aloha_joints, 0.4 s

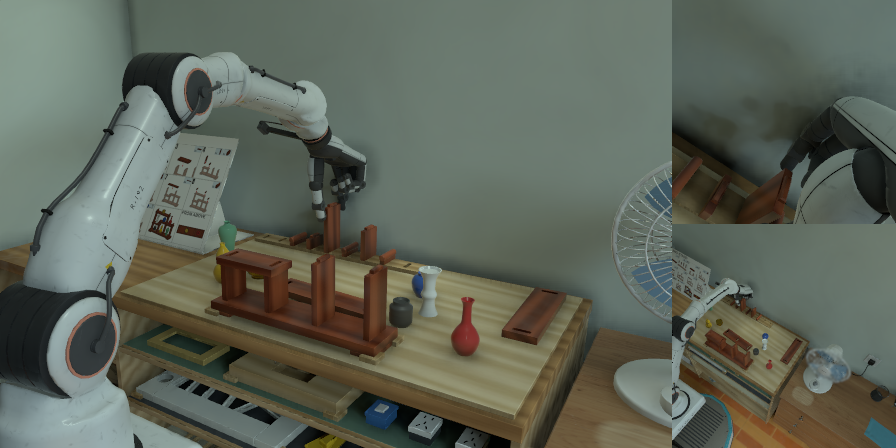R joints -9 36 67 -21 43 4, 854 122 123, 7 0 -100, 100 0 7, 42, tips 22 23 177, 22 111 178, 9 62 105, -14 57 94, -30 55 85. Torso joints 405. Base. Camera -297 -606 475, 82 51 -28, 53 -85 0
[-0.155, 0.630, 1.162, -0.369, 0.752, 0.063, 0.31, 0.022, 0.023, 0.177, 0.022, 0.111, 0.178, 0.009, 0.062, 0.105, -0.014, 0.057, 0.094, -0.030, 0.055, 0.085, 0.405, 0.000, 0.000, 0.000]

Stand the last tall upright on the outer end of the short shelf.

[-0.156, 0.630, 1.162, -0.369, 0.752, 0.063, 0.23, 0.022, 0.031, 0.177, 0.022, 0.103, 0.178, 0.009, 0.062, 0.105, -0.014, 0.057, 0.094, -0.030, 0.055, 0.085, 0.405, 0.000, 0.000, 0.000]
